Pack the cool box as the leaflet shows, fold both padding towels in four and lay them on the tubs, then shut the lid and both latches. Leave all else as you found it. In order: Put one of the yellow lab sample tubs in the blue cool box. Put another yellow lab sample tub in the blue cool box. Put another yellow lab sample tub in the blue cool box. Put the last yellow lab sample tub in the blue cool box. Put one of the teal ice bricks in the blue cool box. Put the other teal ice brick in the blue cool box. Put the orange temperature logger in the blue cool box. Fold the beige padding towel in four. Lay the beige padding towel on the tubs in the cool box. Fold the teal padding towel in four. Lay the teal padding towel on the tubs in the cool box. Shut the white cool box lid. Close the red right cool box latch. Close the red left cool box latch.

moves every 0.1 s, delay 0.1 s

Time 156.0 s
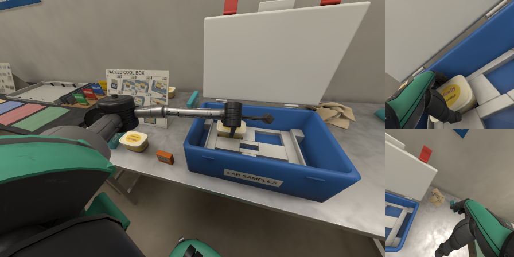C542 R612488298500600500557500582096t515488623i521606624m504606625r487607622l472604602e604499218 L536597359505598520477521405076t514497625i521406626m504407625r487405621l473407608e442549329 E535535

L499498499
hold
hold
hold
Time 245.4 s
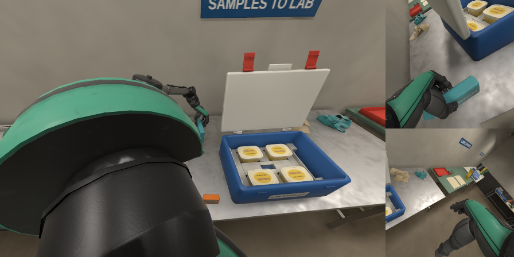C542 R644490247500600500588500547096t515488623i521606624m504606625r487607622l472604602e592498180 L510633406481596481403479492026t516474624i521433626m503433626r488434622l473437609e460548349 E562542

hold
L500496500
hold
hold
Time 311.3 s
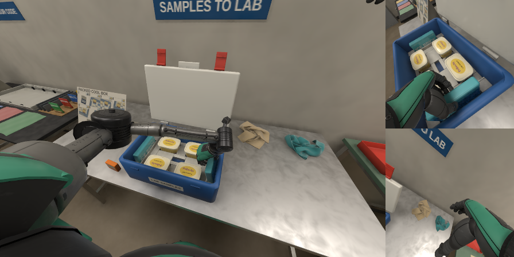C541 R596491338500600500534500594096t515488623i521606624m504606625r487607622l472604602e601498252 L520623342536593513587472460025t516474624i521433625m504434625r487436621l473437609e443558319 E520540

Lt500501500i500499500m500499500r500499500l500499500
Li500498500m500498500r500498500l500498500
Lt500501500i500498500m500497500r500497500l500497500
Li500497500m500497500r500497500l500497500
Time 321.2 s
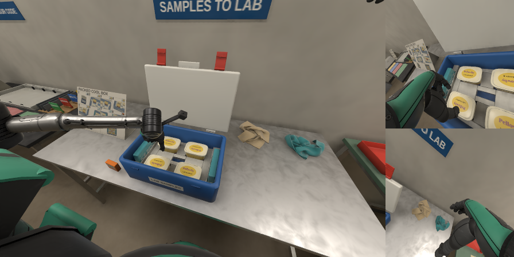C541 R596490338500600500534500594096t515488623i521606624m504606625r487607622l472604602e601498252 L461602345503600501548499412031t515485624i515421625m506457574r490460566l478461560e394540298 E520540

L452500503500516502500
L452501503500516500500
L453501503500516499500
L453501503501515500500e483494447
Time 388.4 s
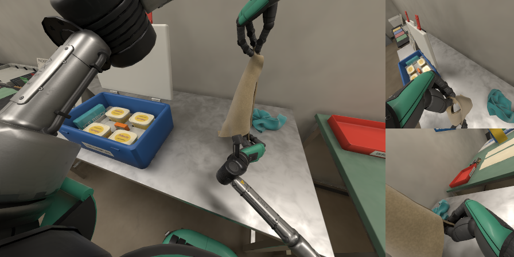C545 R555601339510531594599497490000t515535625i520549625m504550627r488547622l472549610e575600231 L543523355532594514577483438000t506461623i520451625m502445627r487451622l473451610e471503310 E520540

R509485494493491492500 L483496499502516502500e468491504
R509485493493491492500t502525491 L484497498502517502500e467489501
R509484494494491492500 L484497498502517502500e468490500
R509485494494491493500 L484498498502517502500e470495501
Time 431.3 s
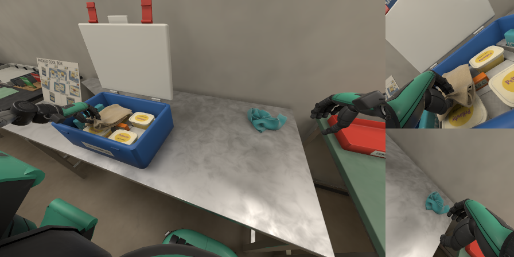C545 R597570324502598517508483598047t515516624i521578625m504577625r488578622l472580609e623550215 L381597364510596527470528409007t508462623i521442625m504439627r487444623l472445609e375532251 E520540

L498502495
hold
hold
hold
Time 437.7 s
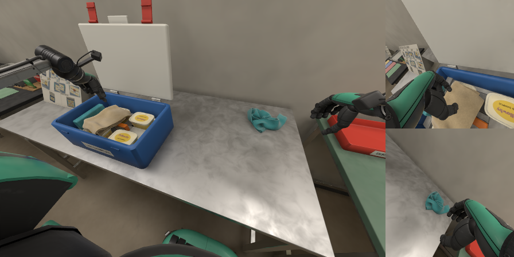C545 R597570324502598517508483598047t515516624i521578625m504577625r488578622l472580609e623550215 L395575381513599507551499414019t515477624i516430625m506457574r490460566l479461560e379530273 E520540

L501511512502482498500
L501513512503483498500
L500514512503483499500
L501516511502483499500
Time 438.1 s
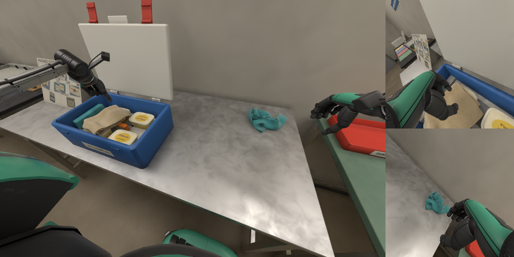C545 R597570324502598517508483598047t515516624i521578625m504577625r488578622l472580609e623550215 L395579387514598514571500430020t515478624i515429625m506457574r490460566l479461560e382534280 E520540

L501517511502483498500
L502518511503483498500
L502518511503483498500
L501516509502486499500
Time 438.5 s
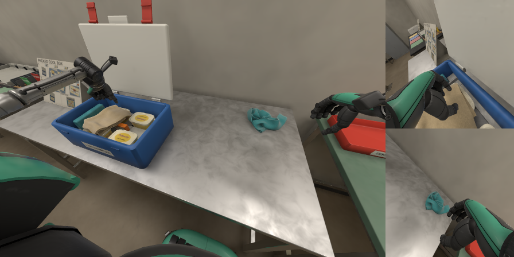C545 R597570324502598517508483598047t515516624i521578625m504577625r488578622l472580609e623550215 L396586392512597521586500449020t515478624i515429625m506457574r490460566l479461560e386538286 E520540

L501512506501490499500
L501506503501495500500
L500502501
hold
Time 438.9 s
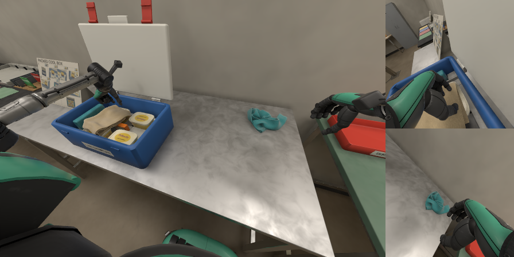C545 R597570324502598517508483598047t515516624i521578625m504577625r488578622l472580609e623550215 L396591395510596524593499463020t515478624i515429625m506457574r490460566l479461560e390542291 E520540

hold
L500501500
L499504500500502500500
L499508499500504500500
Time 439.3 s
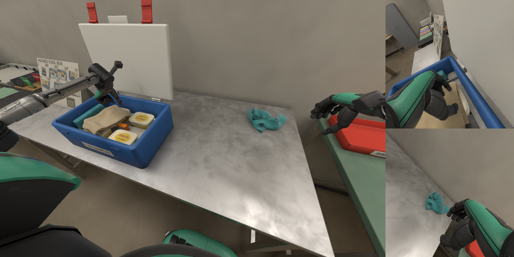C545 R597570324502598517508483598047t515516624i521578625m504577625r488578622l472580609e623550215 L396592395510596525593500462020t515478624i515429625m506457574r490460566l479461560e390542291 E520540

L498511498500504499500
L499512498500505500500
L499511499500505500500
L500509500500504500500
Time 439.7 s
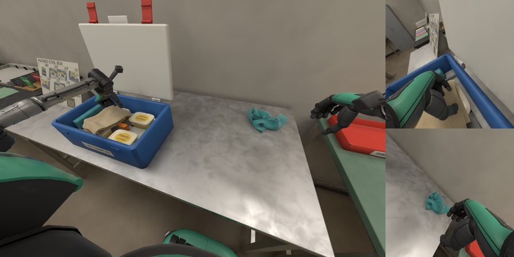C545 R597570324502598517508483598047t515516624i521578625m504577625r488578622l472580609e623550215 L395596394512596524590500456020t515478624i515429625m506457574r490460566l479461560e389542290 E520540

L499507500500503500500
hold
hold
hold
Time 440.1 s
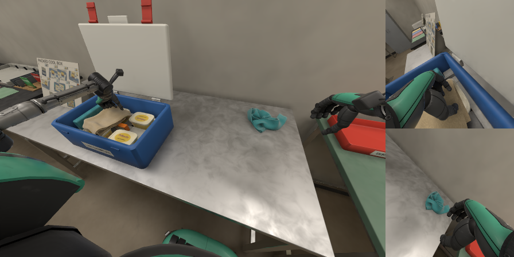C545 R597570324502598517508483598047t515516624i521578625m504577625r488578622l472580609e623550215 L395599394513596523588500453020t515478624i515429625m506457574r490460566l479461560e388542289 E520540

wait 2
L500500499
L500501499
L500503500
L500505500
L500506500
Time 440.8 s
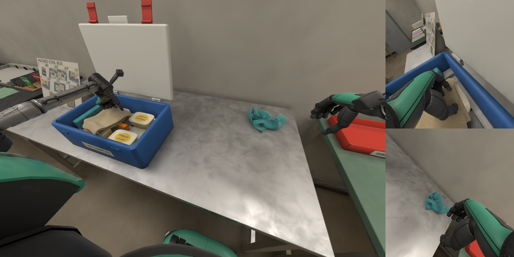C545 R597570324502598517508483598047t515516624i521578625m504577625r488578622l472580609e623550215 L395599394513596523588500453020t515478624i515429625m506457574r490460566l479461560e388542289 E520540

L499506499t500498500i500501500l500500499
L500506500t500494499i500505499m500500498r500500498l500500498
L500506500t500492499i500507499m500500497r500500497l500500497
L500506500t500494499i500505499m500500497r500500497
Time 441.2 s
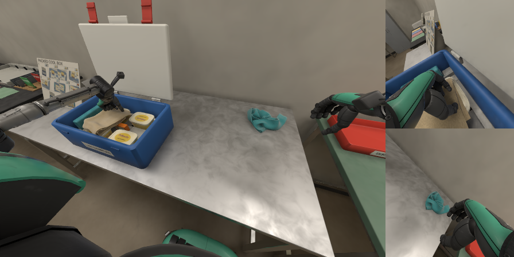C545 R597570324502598517508483598047t515516624i521578625m504577625r488578622l472580609e623550215 L395602394513596523588500453016t515475624i516431625m506457573r490460565l479461559e388543289 E520540

L500500500t500498500i500502500m500500497r500500497l501500497
L500499500m500500497r500500497
Lm500500497r500499498l500499498
hold
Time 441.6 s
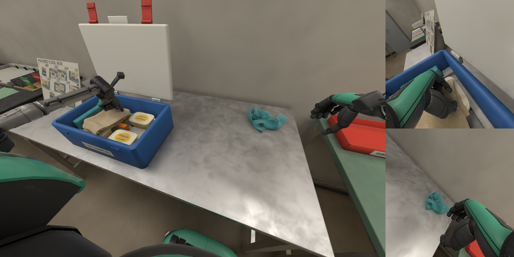C545 R597570324502598517508483598047t515516624i521578625m504577625r488578622l472580609e623550215 L395602394513596523588500453012t516472624i516434624m506456569r490460561l479461556e388543289 E520540

Lt500499500i500501500
hold
Lt500498500
L500501500t500494499i501506499r499499499
Lt500491498i501508498m500499498r499499498l500499498
L500502500i501508498m500500497r500500497
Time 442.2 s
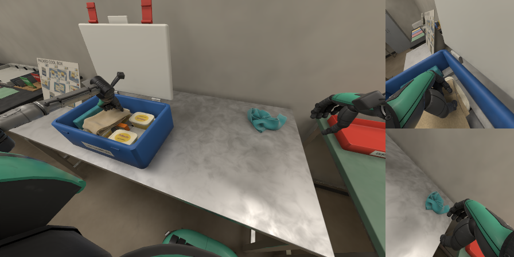C545 R597570324502598517508483598047t515516624i521578625m504577625r488578622l472580609e623550215 L395602394513596523588500453008t516469623i516437624m506457568r490459560l479460555e388543289 E520540

Lt500494499i500506499m500500497r500499497l500499498
Lt500496499m500500497l500499498
Lt500496499i500504499m500499498r500499498
L500502501t500495499i501505499r500499498
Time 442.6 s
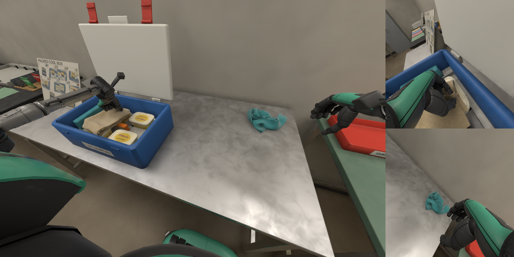C545 R597570324502598517508483598047t515516624i521578625m504577625r488578622l472580609e623550215 L395602394513596523588500453001t516465623i516441624m507456564r490458557l478458552e388543289 E520540

Lt500495499m500499499
hold
Lt500494499i500505499
L500502500
Lt500493498i500506498
hold
Lt500493498i501507498
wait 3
L500503500t500492498
hold
hold
Li501507498
hold
L499502500
hold
hold
L499501500
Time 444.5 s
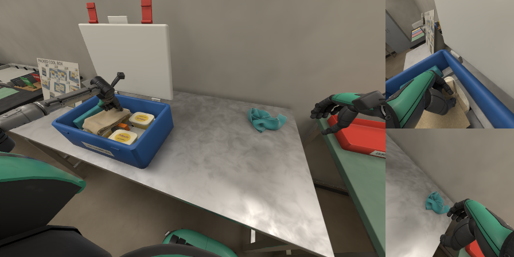C545 R597570324502598517508483598047t515516624i521578625m504577625r488578622l472580609e623550215 L395602394513596524588500453000t516464623i516443624m507455563r490457556l478458551e388543289 E520540

L499498500t501487496i502511496
L499495499499500500500t501486495i502513495
L499492498t501486495
L499490497
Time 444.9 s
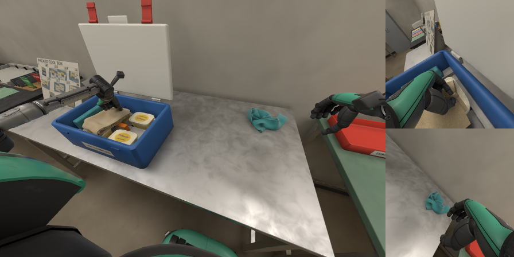C545 R597570324502598517508483598047t515516624i521578625m504577625r488578622l472580609e623550215 L395601394513597523588499453000t515463623i516444624m507455563r490457556l478458551e388543289 E520540

L499490497
L499490497
L499489497
L498489497
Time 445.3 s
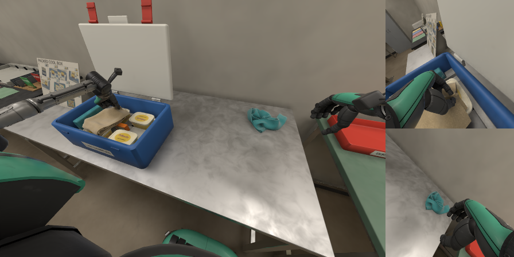C545 R597570324502598517508483598047t515516624i521578625m504577625r488578622l472580609e623550215 L395597393513597523588499453000t515463623i516444624m507455563r490457556l478458551e387542288 E520540

L498489496
L499490495
L499491495
L499493496
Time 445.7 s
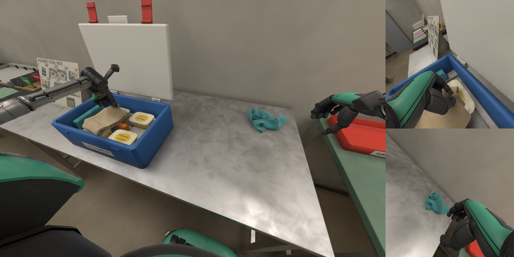C545 R597570324502598517508483598047t515516624i521578625m504577625r488578622l472580609e623550215 L394592391513597523588499453000t515463623i516444624m507455563r490457556l478458551e386540286 E520540

L499495497
L499497498
hold
hold
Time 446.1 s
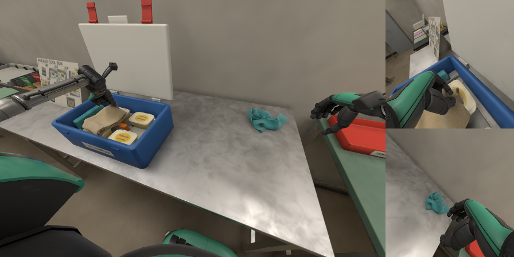C545 R597570324502598517508483598047t515516624i521578625m504577625r488578622l472580609e623550215 L394591390513597523588499453000t515463623i516444624m507455563r490457556l478458551e385539285 E520540

hold
L499496497499499501500
L498492494498499501500
L496487490498499501500
L494484487498499501500
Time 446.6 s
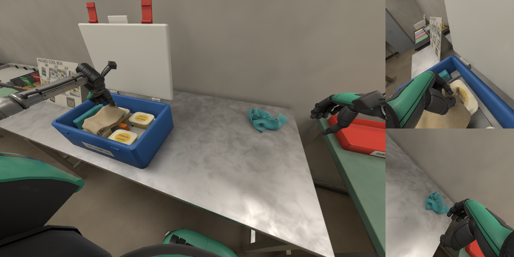C545 R597570324502598517508483598047t515516624i521578625m504577625r488578622l472580609e623550215 L393589388512597521589499454000t515463623i516444624m507455563r490457556l478458551e385538284 E520540

L493483486497499502500
L492484486496499502500
L492485485497499501500
L492486483497499501500
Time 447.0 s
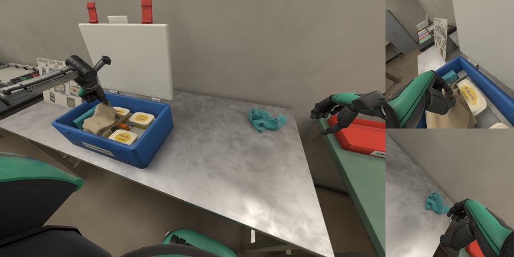C545 R597570324502598517508483598047t515516624i521578625m504577625r488578622l472580609e623550215 L390582382509598518590500456000t515463623i516444624m507455563r490457556l478458551e383535281 E520540

L493488482498499501500
L494489482
L493490480499500500500
L492490480
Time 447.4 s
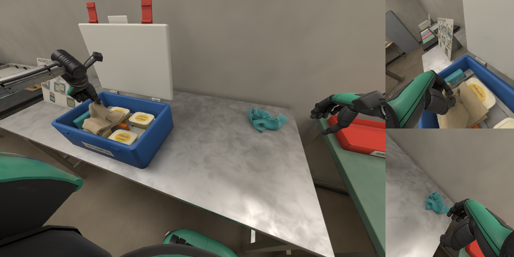C545 R597570324502598517508483598047t515516624i521578625m504577625r488578622l472580609e623550215 L387577375508598516590500457000t515463623i516444624m507455563r490457556l478458551e380531275 E520540

L491490481
L491491482
L492493481
L493495480
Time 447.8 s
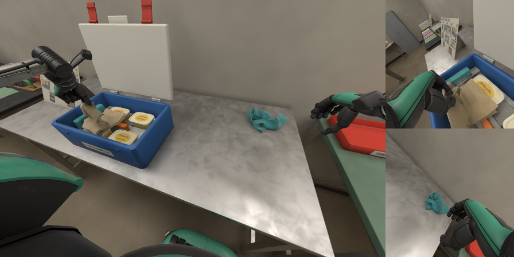C545 R597570324502598517508483598047t515516624i521578625m504577625r488578622l472580609e623550215 L384574367508598515590500456000t515463623i516444624m507455563r490457556l478458551e378525267 E520540

L494496482
L495497487
L497498493
hold
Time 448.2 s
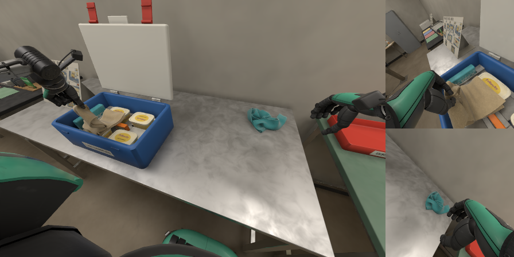C545 R597570324502598517508483598047t515516624i521578625m504577625r488578622l472580609e623550215 L381572361508598515590500457000t515463623i516444624m507455563r490457556l478458551e377521260 E520540

hold
hold
hold
L499498498499499501500
L498496497498499501500
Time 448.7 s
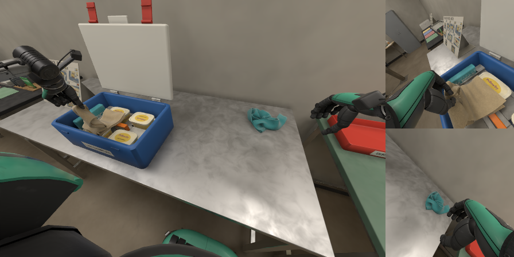C545 R597570324502598517508483598047t515516624i521578625m504577625r488578622l472580609e623550215 L381572360508599515590499457000t515463623i516444624m507455563r490457556l478458551e377521259 E520540

L497492496496499502500e500504503
L497489495495498502500
L497487495495498503500
L497486495495498503500
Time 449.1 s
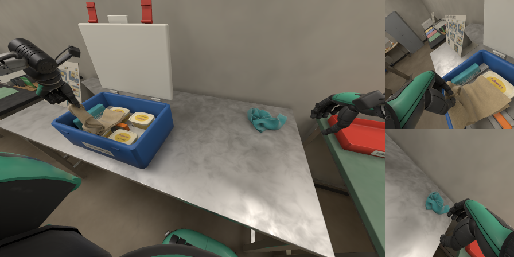C545 R597569324502598517508483598047t515516624i521578625m504577625r488578622l472580609e623550215 L380569358505599510591499459000t515463623i516444624m507455563r490457556l478458551e377522260 E520540

L497486495
L497487495
L497489496
L498492498
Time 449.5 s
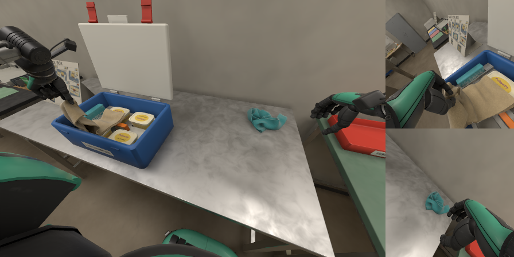C545 R597569324502598517508483598047t515516624i521578625m504577625r488578622l472580609e623550215 L378563356503600506592500460000t515463623i516444624m507455563r490457556l478458551e377522261 E520540

hold
hold
hold
hold
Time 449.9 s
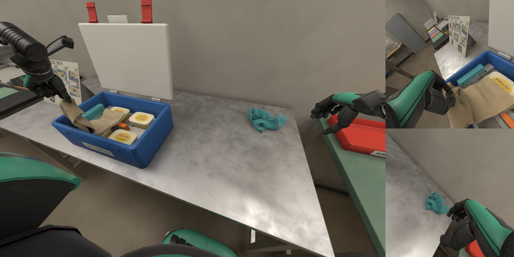C545 R597569324502598517508483598047t515516624i521578625m504577625r488578622l472580609e623550215 L378562356503600506592500460000t515463623i516444624m507455563r490457556l478458551e377521260 E520540

hold
hold
hold
hold
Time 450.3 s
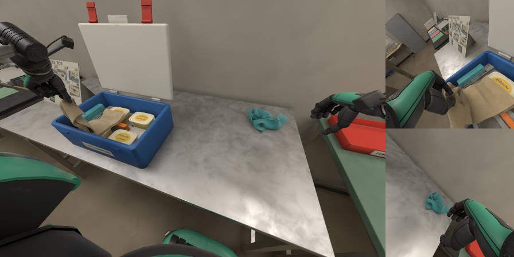C545 R597569324502598517508483598047t515516624i521578625m504577625r488578622l472580609e623550215 L378562356503600506592500460000t515463623i516444624m507455563r490457556l478458551e377521260 E520540

hold
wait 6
L502501504
L504503508
L505507512500499499500
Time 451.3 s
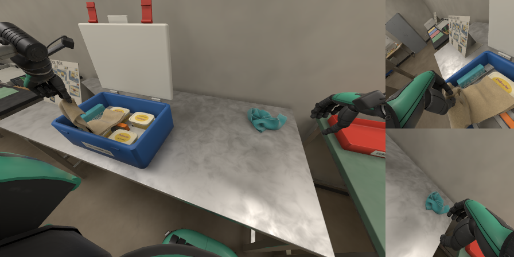C545 R597569324502598517508483598047t515516624i521578625m504577625r488578622l472580609e623550215 L378562357503600506592500460000t515463623i516444624m507455563r490457556l478458551e377522261 E520540

L506510515501498499500
L505511516
L505511516502499500500t502486495
L505512515502499500500
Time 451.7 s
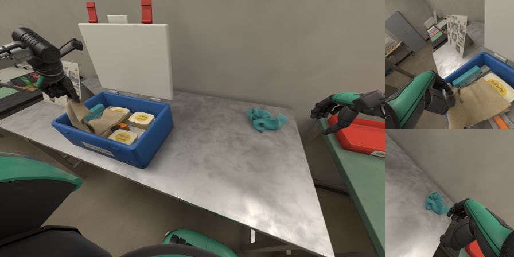C545 R597569324502598517508483598047t515516624i521578625m504577625r488578622l472580609e623550215 L381566362504600507592499462000t515463623i516444624m507455563r490457556l478458551e378525267 E520540

L506513514502499500500
L506514513501499500500
L506514513502498499500
L506514513
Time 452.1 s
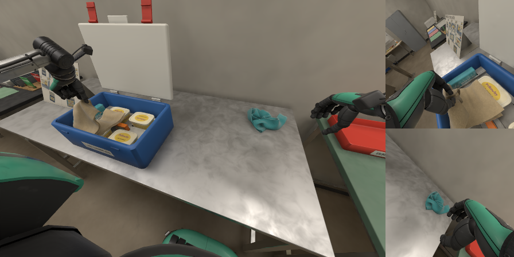C545 R597569324502598517508483598047t515516624i521578625m504577625r488578622l472580609e623550215 L383571368504600509593500463000t515462623i516444624m507455563r490457556l478458551e379528272 E520540

L505514513502499499500
L504514513502499500500
L504513512502499500500
L504514512502499499500
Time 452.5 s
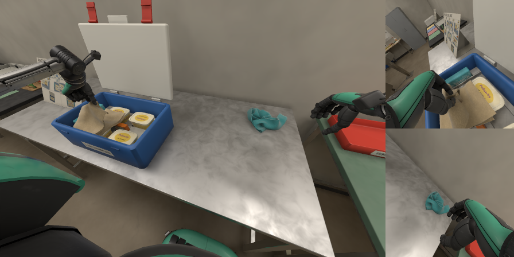C545 R597569324502598517508483598047t515516624i521578625m504577625r488578622l472580609e623550215 L385577374505599512594500465000t515462623i516444624m507455563r490457556l478458551e381532277 E520540

L503515511502499499500
L504516511502499500500
L504516511502498500500
L504517511502498499500
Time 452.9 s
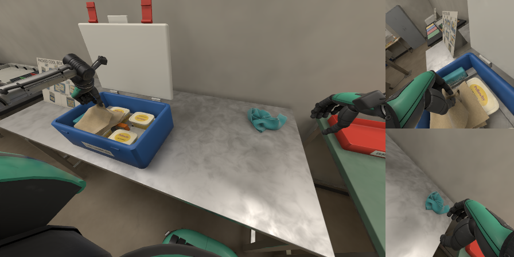C545 R597569324502598517508483598047t515516624i521578625m504577625r488578622l472580609e623550215 L386583379505599514594500466000t515462623i516444624m507455563r490457556l478458551e383535281 E520540

L504518511502498499500
L504517510503499500500
L504516510503499500500
L503516509502499499500
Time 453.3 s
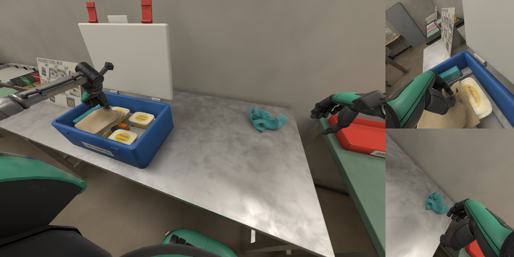C545 R597569324502598517508483598047t515516624i521578625m504577625r488578622l472580609e623550215 L388591384506598517595500468000t515462623i516444624m507455563r490457556l478458551e385539285 E520540

L503516508501499499500
L503513506
L502509504
L501505502
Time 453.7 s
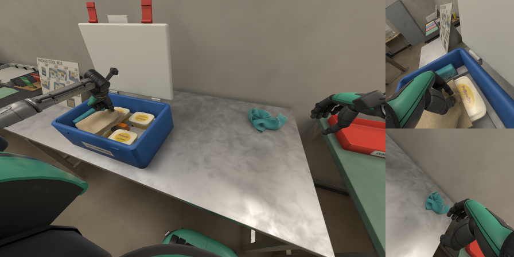C545 R597569324502598517508483598047t515516624i521578625m504577625r488578622l472580609e623550215 L389597387507598519595499470000t515462623i516444624m507455563r490457556l478458551e387542288 E520540

hold
hold
hold
L501497500
L501494499
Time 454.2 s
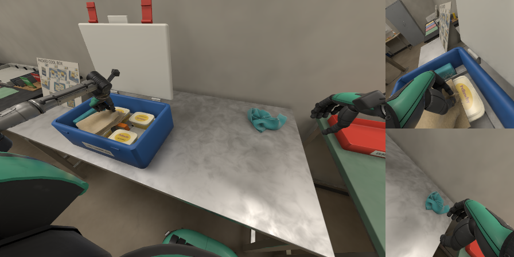C545 R597569324502598517508483598047t515516624i521578625m504577625r488578622l472580609e623550215 L390598388507598519595499470000t514462623i516444624m507455563r490457556l478458551e388543288 E520540

L502489498
L502486497
L503485496
L504485495
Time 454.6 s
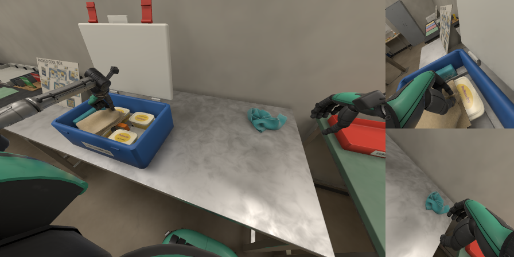C545 R597569324502598517508483598047t515516624i521578625m504577625r488578622l472580609e623550215 L390594387507598519595499470000t515462623i516444624m507455563r490457556l478458551e387542287 E520540

L505486494
L507487494
L509489494
L510490493
